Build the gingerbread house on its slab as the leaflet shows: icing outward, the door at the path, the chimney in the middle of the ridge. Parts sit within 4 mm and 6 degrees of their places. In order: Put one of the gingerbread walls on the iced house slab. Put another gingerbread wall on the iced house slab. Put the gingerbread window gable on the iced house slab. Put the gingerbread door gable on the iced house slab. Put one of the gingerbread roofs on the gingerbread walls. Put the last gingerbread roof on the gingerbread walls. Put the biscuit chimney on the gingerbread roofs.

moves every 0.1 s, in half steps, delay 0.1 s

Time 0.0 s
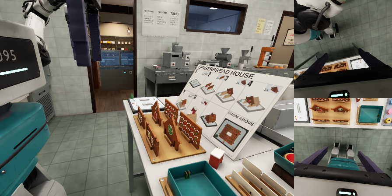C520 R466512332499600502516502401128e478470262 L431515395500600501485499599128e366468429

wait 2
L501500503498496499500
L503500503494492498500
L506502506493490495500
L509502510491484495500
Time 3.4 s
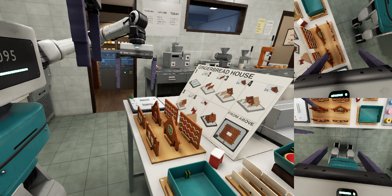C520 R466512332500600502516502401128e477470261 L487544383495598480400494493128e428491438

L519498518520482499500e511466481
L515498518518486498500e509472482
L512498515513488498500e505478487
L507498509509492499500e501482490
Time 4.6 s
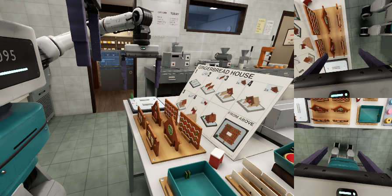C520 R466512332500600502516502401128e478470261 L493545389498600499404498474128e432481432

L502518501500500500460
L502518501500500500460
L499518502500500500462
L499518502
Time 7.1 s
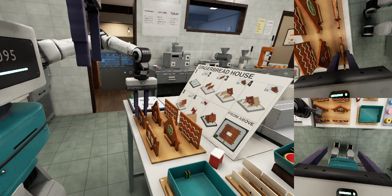C520 R466512332500600502516502401128e478470261 L492579389498600500403498474030e436493435

hold
hold
L500500500500500500495
hold
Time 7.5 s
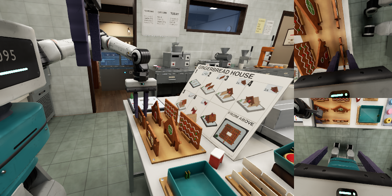C520 R466512332500600502516502401128e478470261 L492579389499600500403499474030e436494435

hold
L500500500500500500495
hold
L500500500500500500495
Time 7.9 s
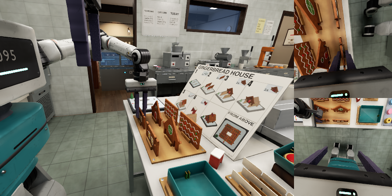C520 R466512332500600502516502401128e478470261 L492579389499600500404499474020e436494435

hold
L500500500500500500495
hold
L500500500500500500497
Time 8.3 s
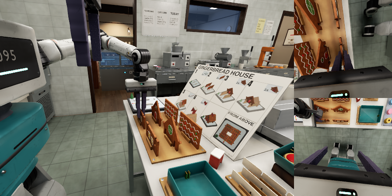C520 R466512332500600502516502401128e478470261 L492579389499600500404499474010e436494435

hold
L500500500500500500497
hold
hold
L500500500500500500505
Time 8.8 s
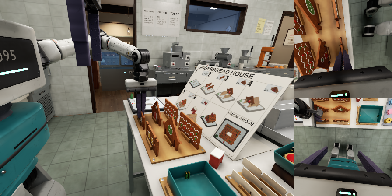C520 R466512332500600502516502401128e478470261 L492579389499600500404499474005e436494435

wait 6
L500488500
L500476500
L500472500
L499474502500498500500
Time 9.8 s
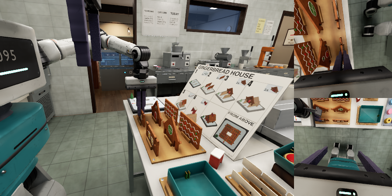C520 R466512332500600502516502401128e478470261 L492576389499600500403499474005e435493435

L501474504499488502500e494486500
L501474509499476502500e492482499
L501476515500470500500
L503478522500468500500
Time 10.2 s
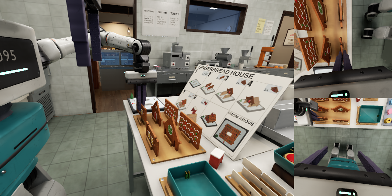C520 R466512332499600502516502401128e478470261 L492570391499600499408499462005e434490435

L503482527500468500500
L504484529500468500500
L505484534502470501500
L506486536502470501500
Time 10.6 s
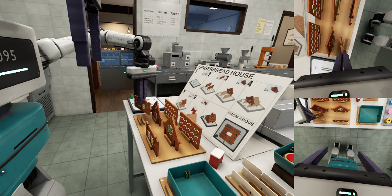C520 R466512332499600502516502401128e478470261 L493566397499600499420499440005e431489436

L507488541500468500500
L510490544500470500500
L512494545501470498500
L511496546503470499500
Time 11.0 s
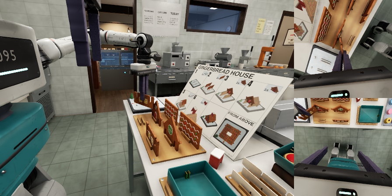C520 R466512332500600502516502401128e478470261 L495564406499600499436498423005e428489438

L509498546502470501500
L509502546500468500500e495498502
L509504546500468500500
L509504546501470498500
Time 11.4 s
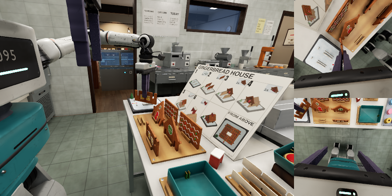C520 R466512332500600502516502401128e478469261 L497564416499600499457499410005e426490439

L509506546500470500500
L509506546500468500500
L508508543502470501500
L509508541503470499500
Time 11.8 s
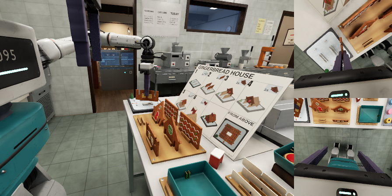C520 R466512332500600502516502401128e478469261 L498565426499600498479498402005e425491440

L507510539501470498500
L504510536500470500500
L501510532500468500500
L503510527500468500500
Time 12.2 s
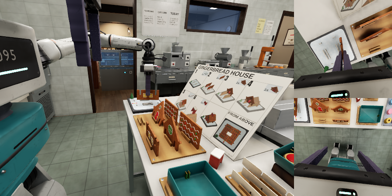C520 R466512332500600502516502401128e478469261 L500567434500600499503499400005e426493440

L503512522500470500500
L501514515500472500500
L499512508501482498500e501512504
L499508502e501512504
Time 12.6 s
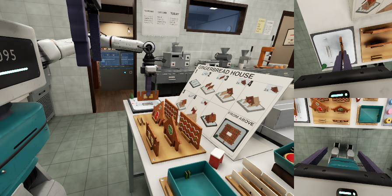C520 R466512332500600502516502401128e478469261 L500570439500600498525498403005e426494440

L500508500
L500508500
L500506500
L500506500
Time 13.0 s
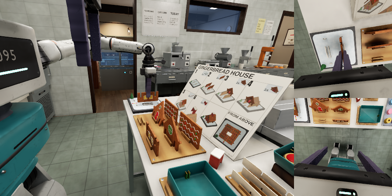C520 R466512332500600502516502401128e478469261 L500572439501600499526498403005e425496441

hold
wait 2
L498502499
L500504500499500502500
L500504500
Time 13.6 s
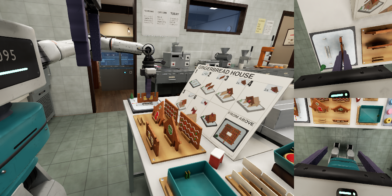C520 R466512332500600502516502401128e478469261 L500573439501600499526498403005e425496441

L501504498
L499506497
L500506500
L500506500
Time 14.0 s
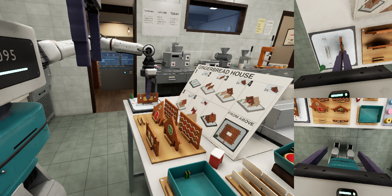C520 R466512332500600502516502401128e478469261 L500574438500600498526498403005e426497441

L501504498
L501504498
L500504500
L500504500
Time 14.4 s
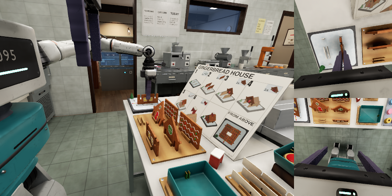C520 R466512332500600502516502401128e478469261 L500575438500600498526498403005e426497441

L500506500
L500506500
L500504500
L500504500
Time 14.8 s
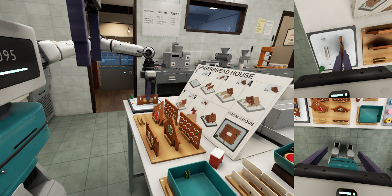C520 R466512332500600502516502401128e478469261 L500576438500600498526498403005e426497441

hold
L500502500
L500502500
L500502500
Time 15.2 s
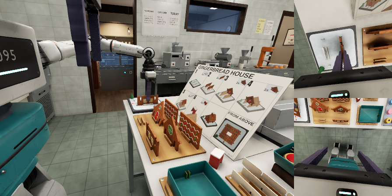C520 R466512332500600502516502401128e478469261 L500577438500600498526498403005e426498441

L498504499
hold
hold
L500500500
hold
hold
hold
L500500500500500500523
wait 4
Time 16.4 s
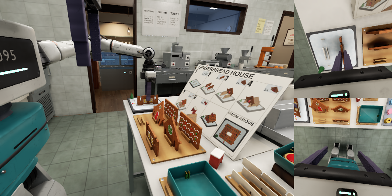C520 R466512332500600502516502401128e478469261 L500577438500600498526498403020e426498441

hold
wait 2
L500490500
L499478502
L500470500
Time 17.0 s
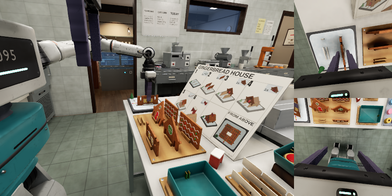C520 R466512332500600502516502401128e478469261 L500576438500600498526498403028e426497441

L502468501
L502468501
L500468500500498500500
L496466492500486500500
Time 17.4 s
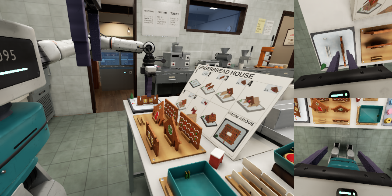C520 R466512332500600502516502401128e478469261 L500569438500600498526498403028e426495441

L495466485500476500500
L495468477500472500500
L496472469499470502500
L498472459501472503500
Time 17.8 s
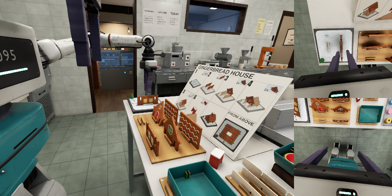C520 R466512332500600502516502401128e478469261 L499562435501600498540498409028e425493441

L499472451500472500500
L499474444500472500500e506478489
L501478439500472500500e514476486
L500480434500470500500e514480486
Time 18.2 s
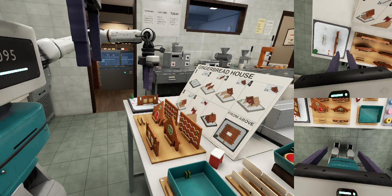C520 R466512332499600502516502401128e478470261 L499556425501600499560499420028e426489439

L499482432500470500500e514482486
L501486432499472502500e517480483
L502488429497472501500
L504492425498472499500
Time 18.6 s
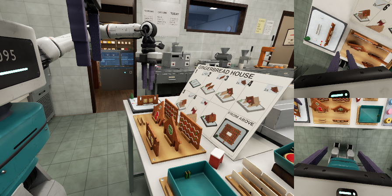C520 R466512332500600502516502401128e478469261 L499552409501600500576499435028e429484435

L504492423500470500500
L502496422500470500500
L501500420498472499500
L501502420498472499500
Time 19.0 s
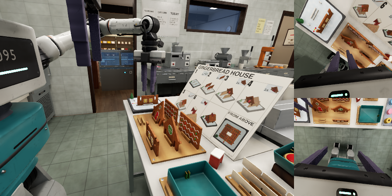C520 R466512332500600502516502401128e478469261 L500550392501600500589499454028e435480430

L501506420500472500500e531478460
L503510420500472500500e533478456
L505512427498470499500e530484458
L503516431498470499500e529492461
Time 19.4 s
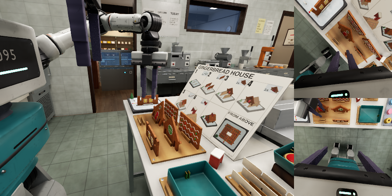C520 R466512332500600502516502401128e478469261 L500551374502600500597499474028e442476421

L504518436498472499500e529494461
L504522440498472499500
L506526447500470500500
L507532451500472500500
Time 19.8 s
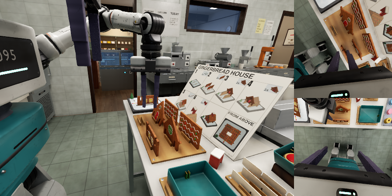C520 R466512332500600502516502401128e478469261 L501556360502600500600498497028e449474412

L507536458498472499500
L508538467498472499500
L508540477500474500500
L504528489500484500500
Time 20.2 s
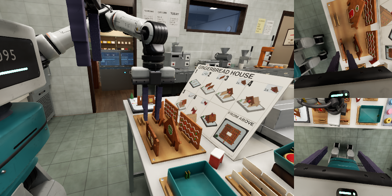C520 R466512332500600502516502401128e478469261 L503563350501600500598499519028e454475404

L501514496
L500508500
L500508500
L500508500
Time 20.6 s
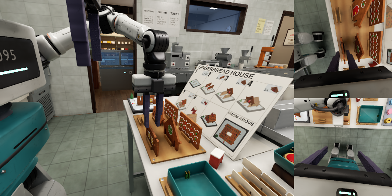C520 R466512332500600502516502401128e478469261 L504568349501600501597499526028e456477402

L500506500
hold
hold
hold
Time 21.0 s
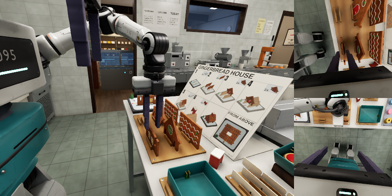C520 R466512332500600502516502401128e478469261 L504569349501600501597499526028e456477403

L500512500
L500522500
L500526500
L500526500
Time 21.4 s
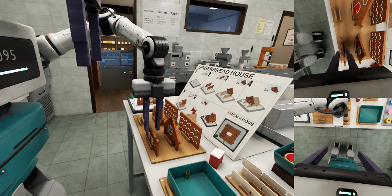C520 R466512332500600502516502401128e478469261 L504572349501600501597499526028e457478402

L500526500
L500524500
L500518500
L500510500
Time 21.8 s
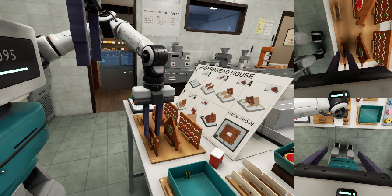C520 R466512332500600502516502401128e478469261 L503578348501600501597499526028e458481402

L500508500
L500508500
hold
hold
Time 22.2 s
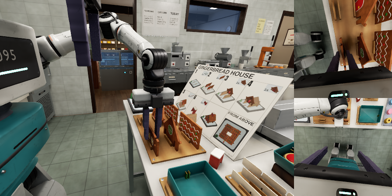C520 R466512332500600502516502401128e478469261 L504579349501600501597499526028e459482402

hold
L500500500500500500495
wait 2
L500500500500500500495
hold
